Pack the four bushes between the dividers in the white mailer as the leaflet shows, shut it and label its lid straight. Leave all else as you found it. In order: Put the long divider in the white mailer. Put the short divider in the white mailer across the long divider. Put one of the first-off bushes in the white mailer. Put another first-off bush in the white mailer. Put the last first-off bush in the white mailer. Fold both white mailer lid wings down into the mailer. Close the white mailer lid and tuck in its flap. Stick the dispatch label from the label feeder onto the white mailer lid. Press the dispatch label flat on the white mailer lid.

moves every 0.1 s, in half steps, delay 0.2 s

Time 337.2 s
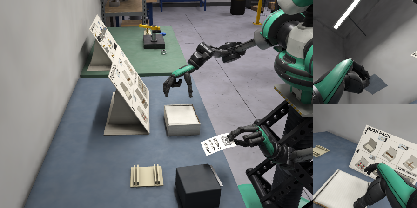C528 R521646552493594466401490494091t515494624i524600625m506600625r490540566l478539559e592628640 L559641459401507486507600501000t515459623i524448625m507448625r490458556l478459551e647604420

Rt500505500i500494500m500494500 L497500515
Rt500511500i500488500m500488500 L495500535
Rt500511500i500488500m500488500 L489502566
Rt500510500i500488500m500488500 L482504589502502499500
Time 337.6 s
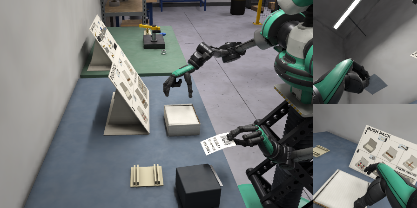C528 R521646552493594466401490494080t515499625i524593625m506594625r490540566l478539559e593628640 L558641462401507486507600501000t515459623i524448625m507448625r490458556l478459551e646606420

Rt500510500i500488500m500488500 L473508604e449560526
Rt500510500i500488500m500488500 L469508608499502498500
Rt500510500i500488500m500488500 L467506609499502498500
Rt500509500i500488500m500488500 L467508609
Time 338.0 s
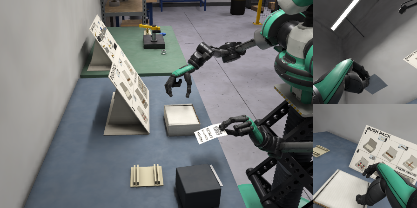C528 R521646552493594466401490494051t515512625i524578625m506578625r490540566l478539559e593628640 L553642482401507486507600501000t515459623i524448625m507448625r490458556l478459551e637618425

Rt500510500i500488500m500488500 L466508607
Rt500511500i500488500m500488500 L466510607499504498500e443560564
Rt500512500i500494500m500495500 L467514609500504497500
Rt500511500i500495500m500495500 L468518610
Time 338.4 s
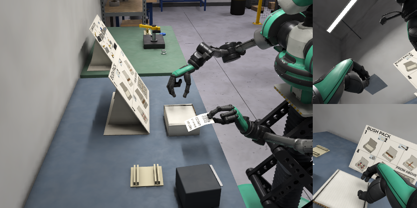C528 R521646552493594466401490494024t515524625i524563626m506563625r490540566l478539559e593628640 L546644504401508487508600501000t515459623i524448625m507448625r490458556l478459551e625632437

Rt501508498i499495499m500495499r500500499 L467516609e451546583
Rt500502500i500498500m500498500r501500500 L468516603499502498500
Rt500501500r500500501 L472516592499504498500
Rr500500501 L476520579
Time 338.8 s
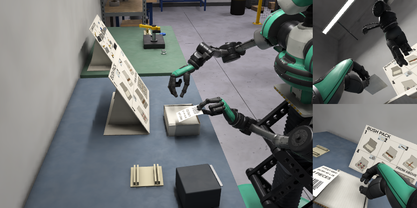C528 R521646552493594466401490494008t515535624i523557625m506558625r490540566l478539559e592628640 L540647524401508488508600501000t515459623i524448625m507448625r490458556l478459551e618640450

Ri500501500 L483516562
Rt500501500 L488510548500502497500
L492506532
L494506518500502497500
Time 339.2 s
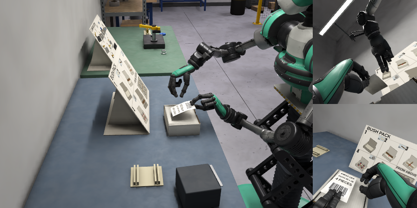C528 R521646552493594466401490494009t515535625i524558626m506558625r490540567l479539559e593628640 L536651540401509489509600501000t515459623i524448625m507448625r490458556l478459551e611647468

L496504508
L498500501500502500500
L500498500
hold
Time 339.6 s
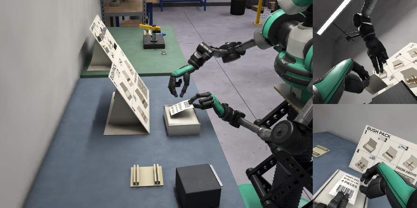C528 R521646552493594466401490494008t515535625i524558626m506558625r490540567l479539559e593628640 L535652543401510490510599501000t515459623i524448625m507448625r490458556l478459551e611647470

R499500498502500499500 L500500500
R492502486509498492500 L500506500
R485506471518496488500 L497514500502498499500
R480512462526496484500 L497518500502498496500
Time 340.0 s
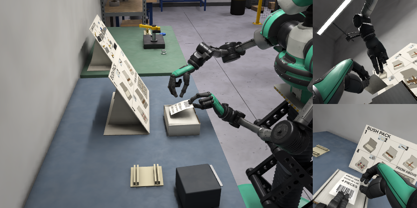C528 R521646552493594467401491494008t515535625i524558626m506558625r490540567l479539559e592628640 L535652543401510491510599501000t515459623i524448625m507448625r490458556l478459551e611647470

R480518462529496482500 L497516500501500492500e498500501
R484522464529496482500 L500512500500500484500
R490526465527498483500 L503508500502500480500
R493528469524498486500 L503506500502500477500
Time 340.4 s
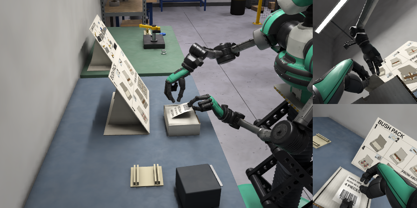C528 R517650545508599487401507490008t515535625i524558626m506559625r490540567l479539559e581625624 L534656543402516490516599502000t515459623i524448625m507448625r490458556l478459551e611647470

R497528474520498486500 L500504500502500480500
R499518486512498493500 L500502500501500489500
Lt501489496i498507497m499505498r500499500l500499499
hold
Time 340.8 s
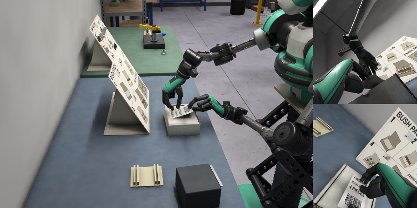C528 R517655540517598501402517490008t515535625i524558626m506559625r490540567l479539559e576622613 L534658543405529490529596503000t515459623i524448625m507448625r490458556l478459551e613648469

R501498502500500500500
hold
R499500498
R499508498 L502498499500498500500
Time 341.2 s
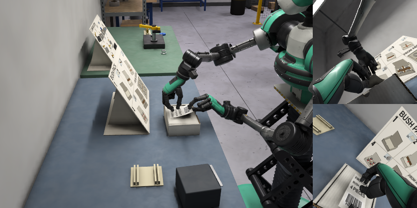C528 R517655540517598502402517490008t515535625i524558626m506559625r490540567l479539559e576622613 L534658543405529490529596503000t515459623i524449625m506448625r490457556l478458551e613648469

R499514498 L503498500500496500500
R502518499
R502518499
R502516499 L499500498
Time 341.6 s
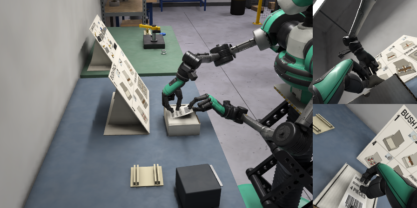C528 R516657540517599502402517490008t515535625i524558626m506559625r490540567l479539559e577623613 L535657543405529489529596504000t515459623i524449625m506448625r490457556l478458551e613648469

R500512500
R500508500e498496504 L499500498
hold
hold
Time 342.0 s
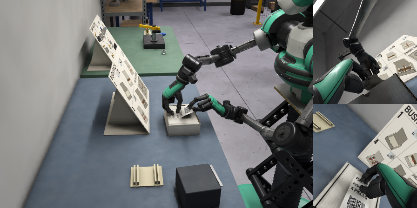C528 R517660540517599502402517490008t515535625i523557625m506559625r490540567l479539559e577623613 L535657543405529489528596504000t515459623i524449625m506448625r490457556l478458551e613648469

hold
Ri501502501 Lt501494498i499503499m500502499
R501506502i501503501 L500498500t499500500i500501500m500501500
L500496500t500501500i500499500m500499500
L500496500t500502500i500498500m500498500
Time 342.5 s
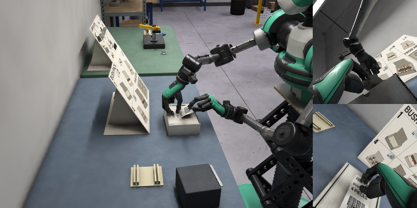C528 R517660540517599501402517490008t515535625i524557625m506559625r490540567l479539559e577623614 L535657543405529489528596504000t515459623i523448625m506448625r490457556l478458551e613648469

Ri500504501 L507496499t500502500i500497500m500497500
L516498500t500503500i500497500m500497500
Ri501505501 L525498503t500502499i500497500m500497500
L534496504t500501499
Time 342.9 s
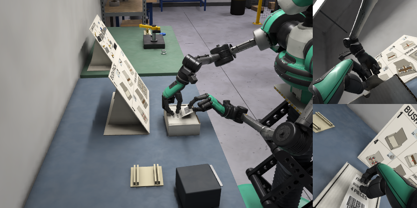C528 R516660540517599501402517490007t515535625i523556625m506558625r490540567l479539559e577623614 L535657543405529489529596504003t515463624i524446625m506445625r490457556l478458551e613648469

Ri501507502 L547490501499502496500e512500483
Ri501507502 L553488498501504494500t500497499
L536492497501504494500t500497499
Ri502507502
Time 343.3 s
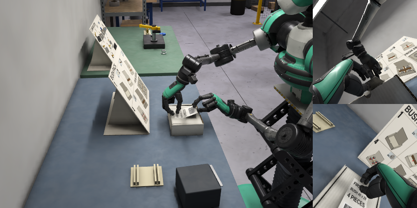C528 R517660540517599501402517490007t515535625i523556624m506558625r490540567l479539559e577623614 L543656543405530490530595503008t515466624i524443625m506443625r490457556l478458551e616648466

Rm500501501 L499500498
Lt499499500
Ri501508503
Ri501508503
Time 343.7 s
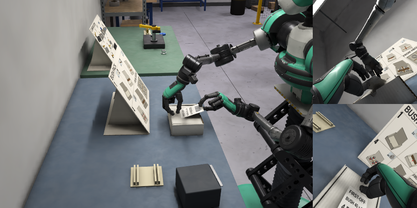C528 R517660540517599501402517490007t515535625i524557625m506558625r490540567l479539559e577623614 L546655542406532491532595503006t515464623i524443625m506443625r490457556l478458551e617648465

R501500502 Lt501504501i500503500m500505500r500503510l501503509
R503490503
R507482505500502503500i502508502 Lt501504501i500503500m500505500
R515480506499504508500i501502500m500500499 Li500504501m500503500
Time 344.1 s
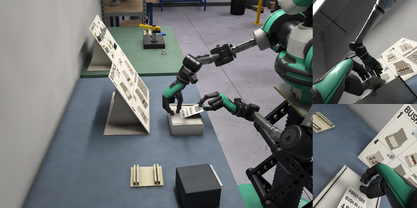C528 R517660540517599501402517490009t515535625i524559626m506559626r490540567l479539559e577623614 L546655542406532491532595503005t515465623i524445625m506445625r490460561l479460555e617648465

R521486506500504510500i499495498 Li500502501m500501500
R518492503499504508500i499494498 Lt500496499i499500499m500501499r500499499l500500499
R510496500i499495499 Lt500493498i499501497m500502498r500500497l500500497
Li500500498r500500497
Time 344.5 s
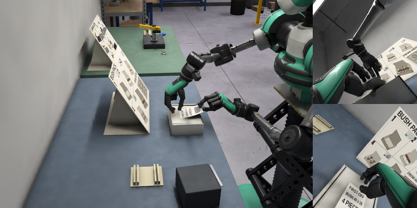C528 R520657541512599501401512493010t515535625i524562626m506559625r490540567l479539559e578624617 L546655542406532491532595503004t515467624i524448626m506449625r490460566l479461560e616648465

R500500500 Lt500494499i500501499m499503499r500500497l501500497
Li500502500r500500497l501499498
Lr500500497l501499498
L498498501m500503499r500500497l500500498
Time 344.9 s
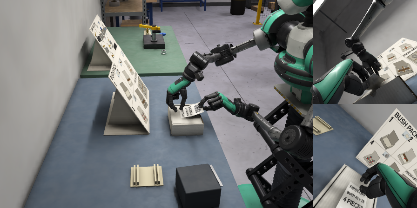C528 R520656541511599500401511493009t515535625i524558626m506559625r490540567l479539559e578624617 L546655542406532491532595503000t515462623i523448624m506450624r490460562l479461556e617648465

L494498502499500498500l500500498
L487498500498500494500r500499498
L480500501498498491500i499502499l500499499
L476500502497498490500l500499499
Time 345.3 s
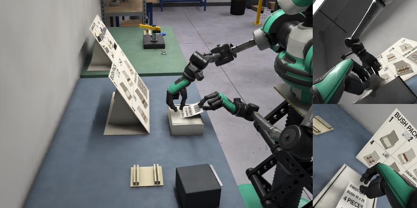C528 R520656541511599500401511493008t515535625i524558626m506559625r490540567l479539559e578624617 L545655543406533491533594503000t515462623i523449625m506451624r490460559l479460553e616648465

L474504503497498490500r499499499
L477504500498500491500
L483504501498500494500r500499499
L492502499497500497500
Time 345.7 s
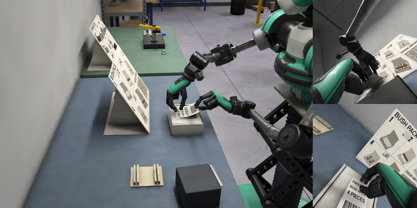C528 R520656541511599500401511493008t515535625i524558626m506559625r490540567l479539559e578624617 L540656543409539489539592501000t515462623i523449624m506451625r490459558l479459552e615648466

hold
L500500500
hold
hold
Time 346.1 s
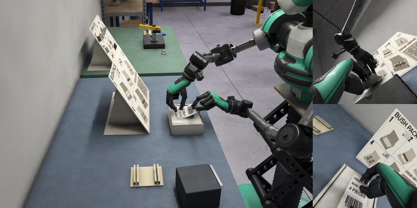C528 R520656541511599500401511493008t515535625i524558626m506559625r490540567l479539559e578624617 L538657543409541488541591500000t515462623i523449624m506451625r490458557l479459552e614648466

R502506499501500492500 L500500503494500499500
R503512500502500483500 L501500504490500498500
R503516500501500486500 L500500503492500499500
R503516500
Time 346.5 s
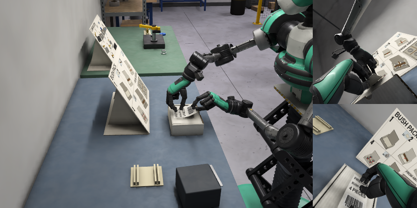C528 R521657541514599501401514493008t515535625i524558626m506559625r490540567l479539559e578624616 L538657543410541487541591498000t515462623i523449624m506451625r490458557l479459552e614648466

R502514499
R500510500 L499498498
hold
hold
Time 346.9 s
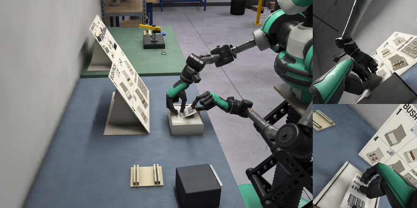C528 R521660541519598501402519493008t515535625i524558626m506559625r490540567l479539559e578624615 L538657543410541486542591496000t515462623i523449624m506451625r490458557l479459552e614648466

Ri500502500
hold
Lt500497499m500502499
Rm500500501 Lt500499500i500501500m500501500
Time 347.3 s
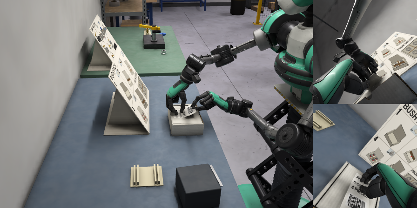C528 R521660541518598501402518493008t515535625i524557625m506559625r490540567l479539559e578624615 L538656543410541486542591496000t515462623i523449624m506451625r490458557l479459552e614647466

Ri500502501 Lt500501500i500499500m500499500
Ri501503501 Lt500502500i500498500m500498500
Lt500502500i500497500m500498500
Lt499503500i500497500m500497500
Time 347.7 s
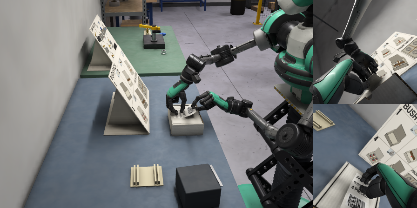C528 R521660541518598501402518493008t515535625i523557625m506558625r490540567l479539559e578624615 L538656543410541486542591496000t516463624i523448624m506450625r490458557l479459552e614647466

Lt499507500i500493500m500493500r500500501l500500501
Lt499512501i501489501m500486501r500501502l500502503
Lt499513501i501490501r500502506l501503503
Lt498511501l500501505
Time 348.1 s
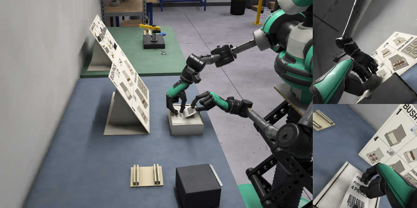C528 R521660541518598501402518493008t515535625i524558625m506558625r490540567l479539559e578624615 L538657543410541486542591496009t516468623i523443624m506445625r490458558l479459553e614647466

Ri500504501 Lt498508500i500497500m500497500r500500504
Lr500500502
Lt497503499r500500502l500500502
Rm500502501 Lt497501500r500500502
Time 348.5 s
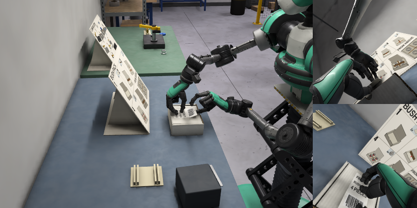C528 R521660541518598501402518493008t515535625i524558625m506558625r490540567l479539559e578624615 L538656543410541486541591496030t516479624i524434625m506434626r490460564l478461558e614647466

hold
Lt497500500
Lt497499500
Lt497498500
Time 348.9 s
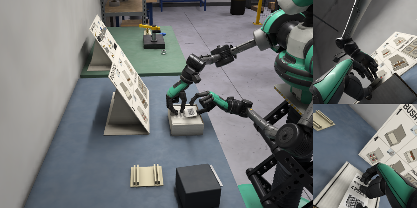C528 R521660541518598501402518493008t515535625i523558625m506558625r490540567l479539559e578624615 L538656543410541486541591496030t516480624i523434625m506434625r490460566l478461559e614647466

Ri501504502m501502501 Lt498498500
Lt501496500
R501506502 L498498501t502495500
Rm500502500 L500494500
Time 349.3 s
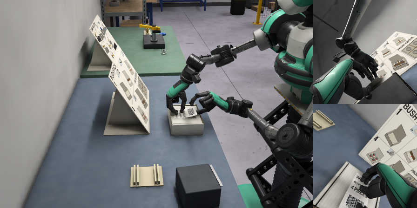C528 R521660541518598501402518493008t515535625i523558625m506558625r490540567l479539559e578624615 L538657543410541486542591496029t513478624i523434625m506434625r490460566l478461560e614647466

L502490499
Ri501504501 L507490499
Rm500499500 L513492500e497496497
L520494502
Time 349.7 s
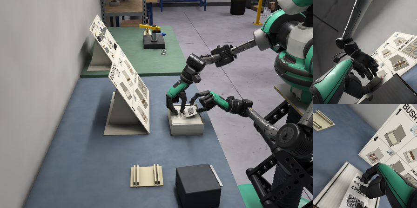C528 R521660541518598501402518493009t515535625i523558626m507559625r490540567l479539559e578624615 L538656543410541486542591496024t515473624i523434625m506434625r490460566l478461560e614647466

L521496504
Ri502505500 L515498503
hold
hold
